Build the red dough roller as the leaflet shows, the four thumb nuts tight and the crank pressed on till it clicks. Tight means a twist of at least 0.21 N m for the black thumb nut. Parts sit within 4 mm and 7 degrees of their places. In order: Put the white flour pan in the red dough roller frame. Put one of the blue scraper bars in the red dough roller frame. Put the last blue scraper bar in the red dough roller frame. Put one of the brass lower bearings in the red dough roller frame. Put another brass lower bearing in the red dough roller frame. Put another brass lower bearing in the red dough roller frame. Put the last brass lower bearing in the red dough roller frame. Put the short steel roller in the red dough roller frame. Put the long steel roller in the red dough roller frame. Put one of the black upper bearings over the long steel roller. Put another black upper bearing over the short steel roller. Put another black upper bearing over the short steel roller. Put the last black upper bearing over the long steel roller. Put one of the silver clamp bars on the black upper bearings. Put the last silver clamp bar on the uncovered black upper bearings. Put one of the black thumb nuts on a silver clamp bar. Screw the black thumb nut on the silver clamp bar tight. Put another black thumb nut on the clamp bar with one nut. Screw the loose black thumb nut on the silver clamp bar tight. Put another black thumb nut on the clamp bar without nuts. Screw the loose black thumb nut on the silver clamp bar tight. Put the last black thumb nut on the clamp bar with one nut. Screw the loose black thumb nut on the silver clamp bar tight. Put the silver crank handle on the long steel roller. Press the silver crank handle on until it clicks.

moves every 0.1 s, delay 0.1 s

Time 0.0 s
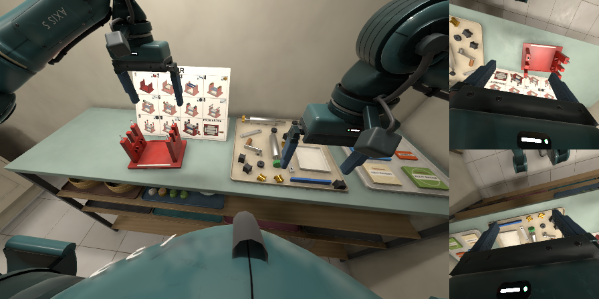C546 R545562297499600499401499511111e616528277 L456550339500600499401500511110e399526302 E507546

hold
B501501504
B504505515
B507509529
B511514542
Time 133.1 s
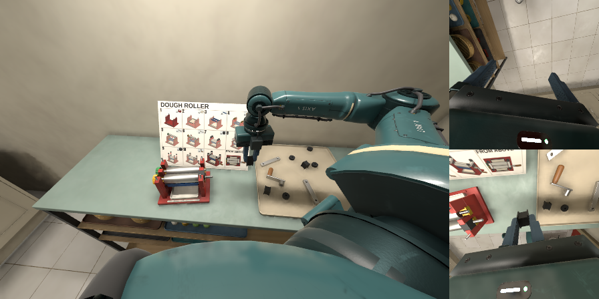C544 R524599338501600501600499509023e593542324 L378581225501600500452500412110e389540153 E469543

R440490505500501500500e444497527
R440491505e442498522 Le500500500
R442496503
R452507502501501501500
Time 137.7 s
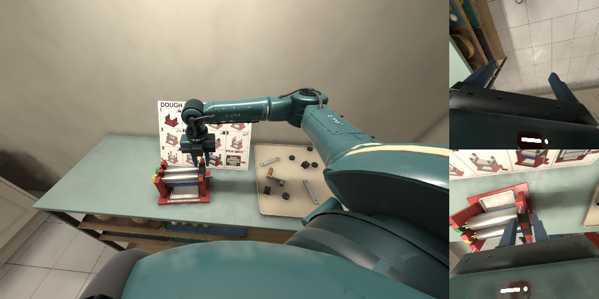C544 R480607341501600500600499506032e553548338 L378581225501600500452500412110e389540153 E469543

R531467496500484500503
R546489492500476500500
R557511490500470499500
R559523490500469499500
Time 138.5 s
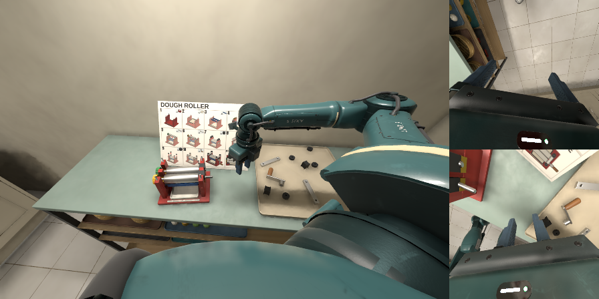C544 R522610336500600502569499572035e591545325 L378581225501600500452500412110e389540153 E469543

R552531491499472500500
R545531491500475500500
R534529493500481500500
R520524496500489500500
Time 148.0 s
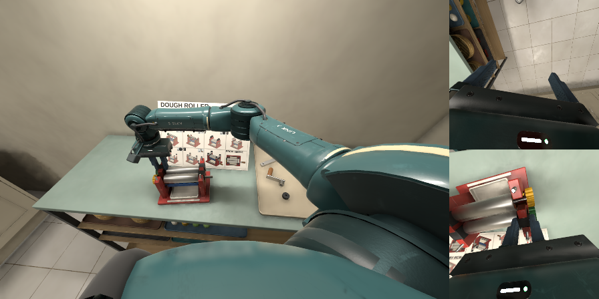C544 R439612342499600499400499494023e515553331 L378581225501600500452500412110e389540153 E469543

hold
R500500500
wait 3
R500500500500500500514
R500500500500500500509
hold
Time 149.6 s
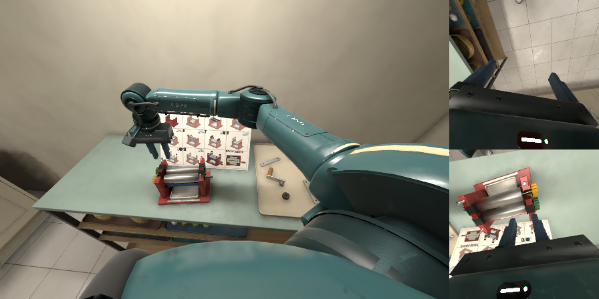C544 R445595343499600499400499498035e520546334 L378581225501600500452500412110e389540153 E469543

R558499510499513500500
R559508511499513499500
R559512510499513499500
R559513509500513499500
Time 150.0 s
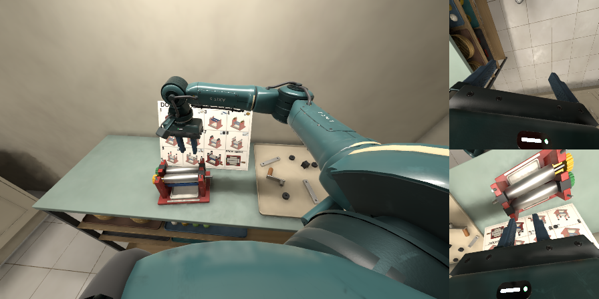C544 R470595347499600499402499517035e543545339 L378581225501600500452500412110e389540153 E469543

R559513509500513500500
R559514509499513500500
R559513509499513499500
R558513510500513499500
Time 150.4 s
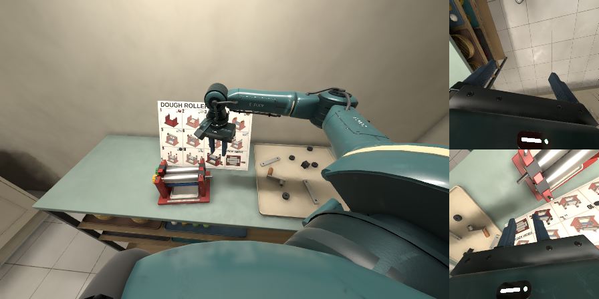C544 R497601352498600499407499537035e569547336 L378581225501600500452500412110e389540153 E469543

R559513511500513499500
R559513511500513500500
R558512509500512500500
R558512508500512500500
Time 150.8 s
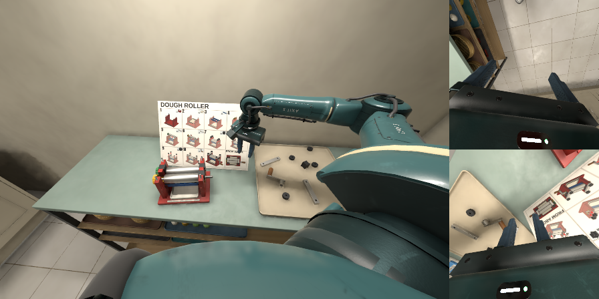C544 R523607356498600500416499554035e590547326 L378581225501600500452500412110e389540153 E469543

R557513508500513499500
R557514508500513499500
R557513509500513500500
R558513509500513500500
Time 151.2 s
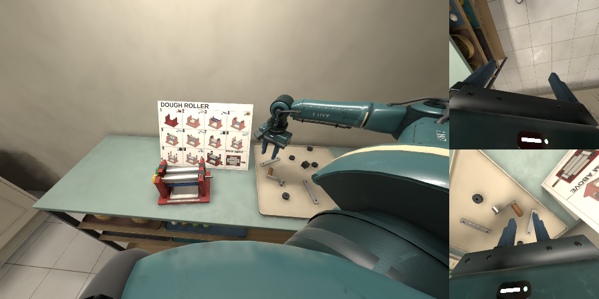C544 R549613360499600500428499569035e605543313 L378581225501600500452500412110e389540153 E469543

R558513509500513500500
R557513510500512500500
R558513510500513500500
R558514510500513499500
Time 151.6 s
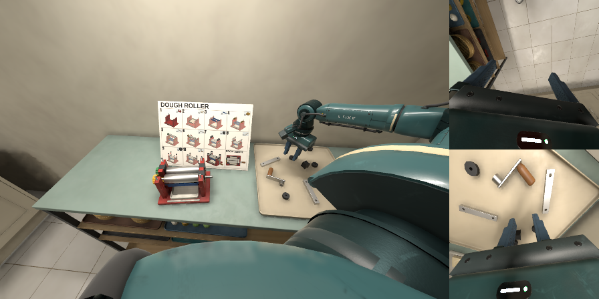C544 R574618364498600500443499582035e612539303 L378581225501600500452500412110e389540153 E469543

R552516510500511499500
R542518508500508500500
R526518505501505500500
R512516502
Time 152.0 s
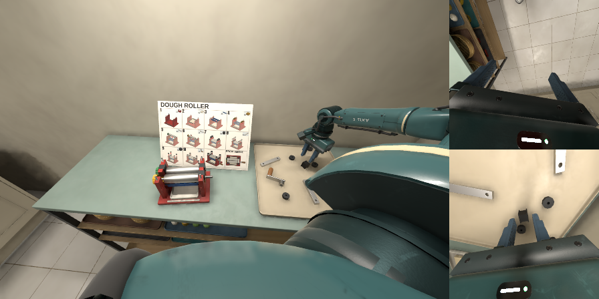C544 R596626368499600500456499590035e614538300 L378581225501600500452500412110e389540153 E469543

R503509500500501499500
R501503500
hold
hold
R499507500500501501500
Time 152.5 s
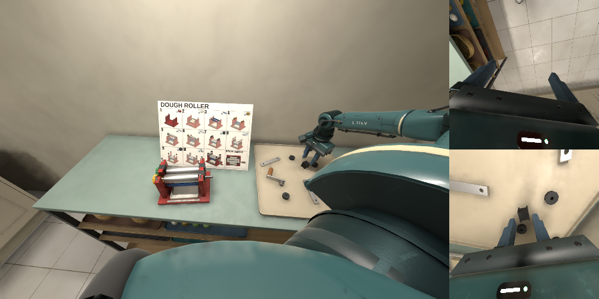C544 R597629368499600500457499590035e613539302 L378581225501600500452500412110e389540153 E469543

R498514500
R499515500500501500500
R500512499
R501507499
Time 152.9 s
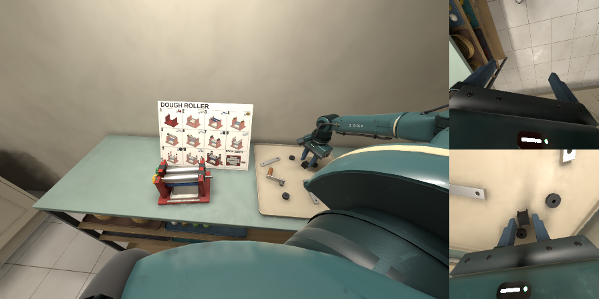C544 R597633368499600500459499591035e612540303 L378581225501600500452500412110e389540153 E469543

R500502500
hold
R499500500500500500466
R500500500
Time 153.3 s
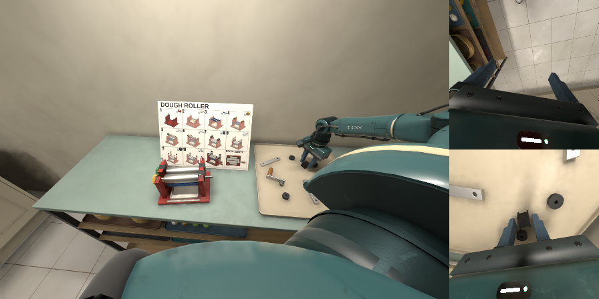C544 R597635368499600500459499591035e612541304 L378581225501600500452500412110e389540153 E469543

hold
hold
hold
hold
R500485500
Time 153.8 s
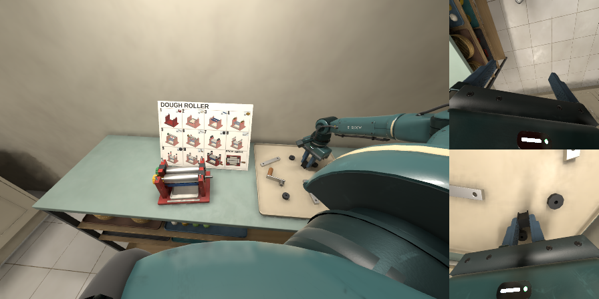C544 R597635368499600500459499591023e612541304 L378581225501600500452500412110e389540153 E469543

R498469500
R492457498500498500500e509492485
R483452496500496500500e509494485
R468458493500493500500
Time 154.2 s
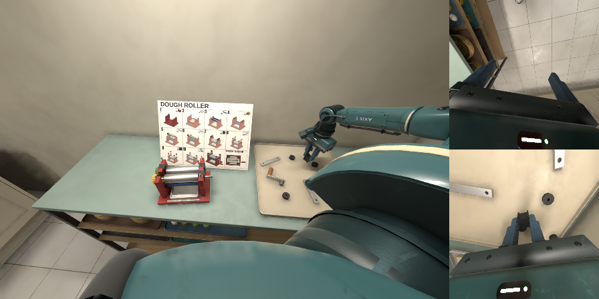C544 R594620367499600501457499590023e614537300 L378581225501600500452500412110e389540153 E469543

R453469490499489500500
R444479488499487500500
R441485487499487500500
R440490486500487500500
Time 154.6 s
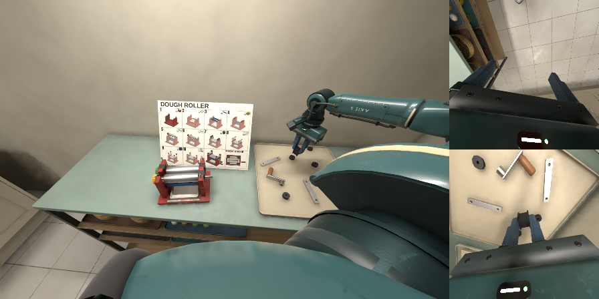C544 R573608363499600500443499582023e615537299 L378581225501600500452500412110e389540153 E469543

R440493485500487501500
R440493485499487501500
R439493486499487500500e476510532
R439492486500486500500e471507533
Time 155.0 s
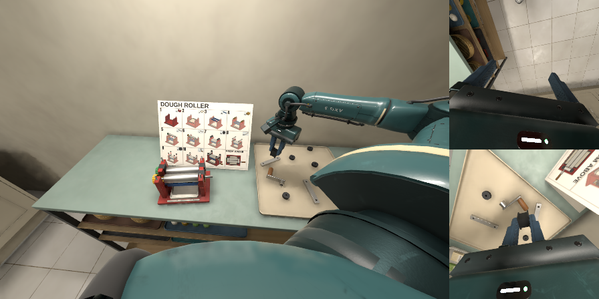C544 R547604357499600500428499569023e608541309 L378581225501600500452500412110e389540153 E469543

R440492487500486500500
R440492487500487501500
R440493487500487501500
R440494486500487500500
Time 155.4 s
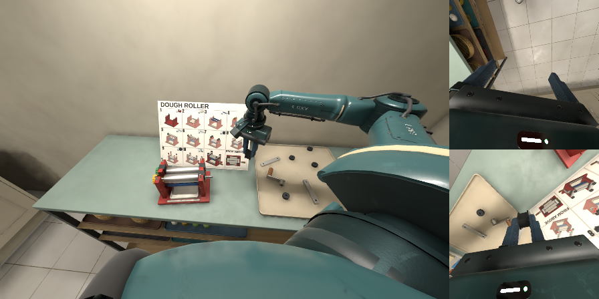C544 R520601350499600500415499553023e594545323 L378581225501600500452500412110e389540153 E469543

R440494486500487500500
R440494486500486501500
R440494486500486501500
R439493487500487500500
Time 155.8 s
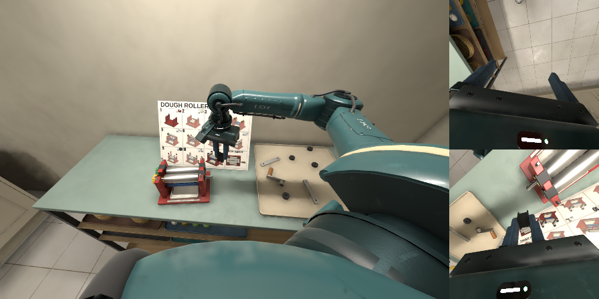C544 R493598344499600499406499534023e571548335 L378581225501600500452500412110e389540153 E469543

R439492488500487500500
R439492487500486501500e441494504
R440492485501486501500
R440493485501487500500
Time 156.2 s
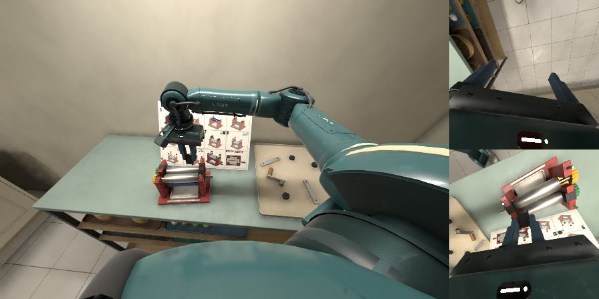C544 R466595338499600499401500514023e545548339 L378581225500600500452500412110e389540153 E469543

R442497487500487500500
R452508490500489501500
R465519493500492501500
R482523497500495501500
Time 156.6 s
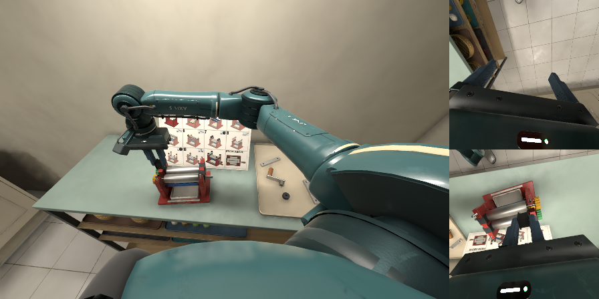C544 R443596332500600499400500496023e520546334 L378581225501600500452500412110e389540153 E469543

R495520501
R501512502
R501504501
hold
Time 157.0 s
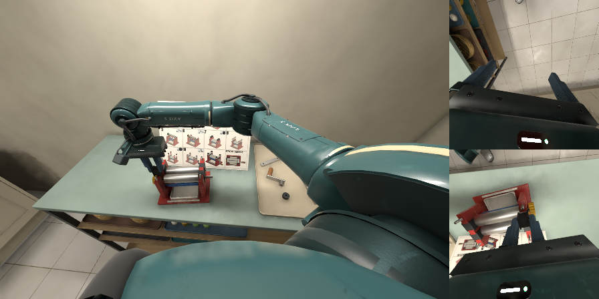C544 R439603332499600499400499493023e516550332 L378581225501600500452500412110e389540153 E469543

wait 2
R500500501
R499501502499501500500
R499503501
R499504500
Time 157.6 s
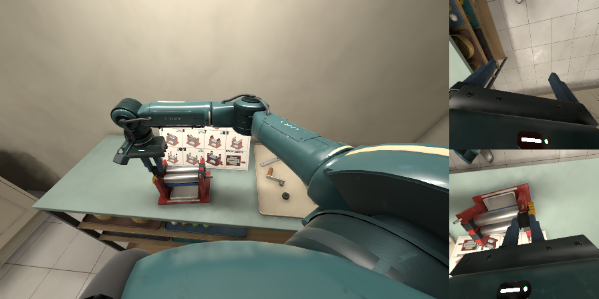C544 R439603332499600499400499494023e516550332 L378581225501600500452500412110e389540153 E469543

R500505500
R500506500
R500506500
R500506500
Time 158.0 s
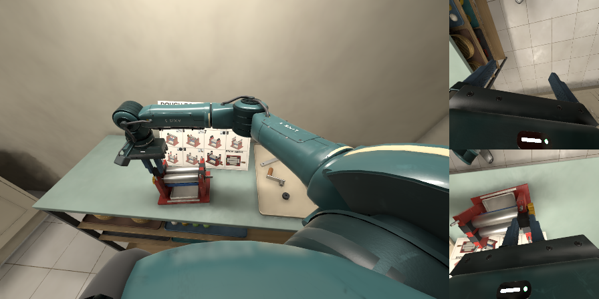C544 R439605332499600498400499494023e516551332 L378581225501600500452500412110e389540153 E469543

R500506500
R500506499
R500505500
R500505500
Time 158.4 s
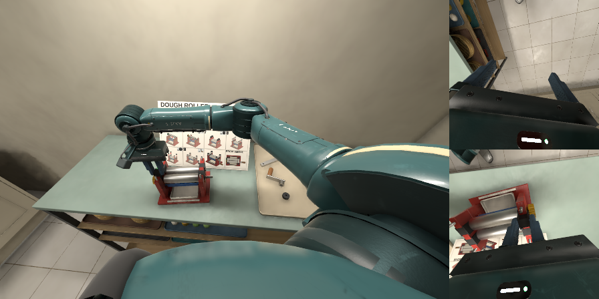C544 R439608333499600498400499494023e516552332 L378581225501600500452500412110e389540153 E469543

R500505500
R501506500
R501506500
R500506500
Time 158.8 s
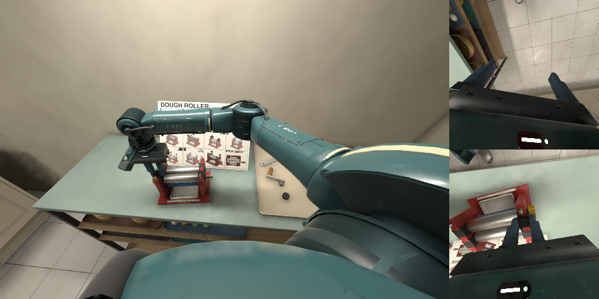C544 R439610333499600498400499494023e516553332 L378581225501600500452500412110e389540153 E469543

R500505499
R500504499
R500503499
hold
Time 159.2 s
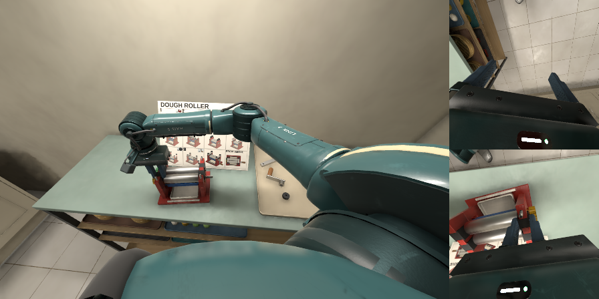C544 R439613333499600498400499494023e516554331 L378581225501600500452500412110e389540153 E469543

hold
R500500500500500500500
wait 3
R500500500500500500514
R500500500500500500509
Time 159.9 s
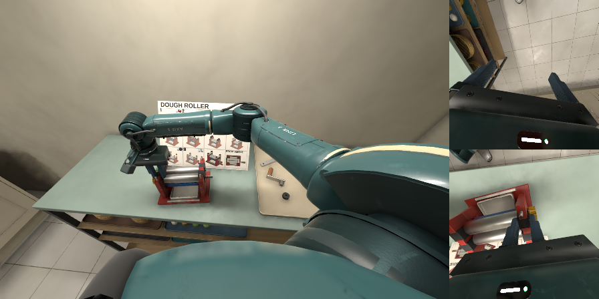C544 R439612333499600499400499494023e516554331 L378581225501600500452500412110e389540153 E469543

hold
hold
R500495500
R499482500
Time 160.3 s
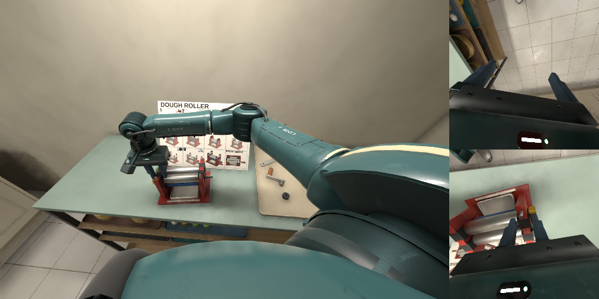C544 R439612333499600499400499494032e516554331 L378581225501600500452500412110e389540153 E469543

R504468502499501500500
R515458505499504500500
R530459510500509500503
R546475516500513500500
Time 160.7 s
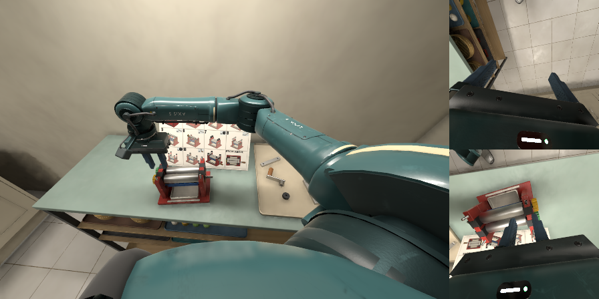C544 R442600334499600498400499497032e519548334 L378581225501600500452500412110e389540153 E469543

R557492521500516500500
R561504521500518499495
R561510520500518499500
R558514520499518499500
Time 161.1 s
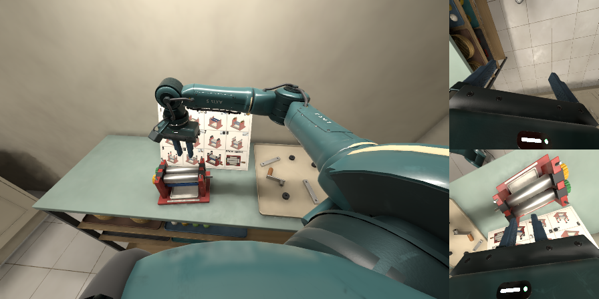C544 R468595343499600499403499523030e541546339 L378581225501600500452500412110e389540153 E469543

R556515520499517500500
R556514521500517500500
R558514521500518499500
R560513522500518499500
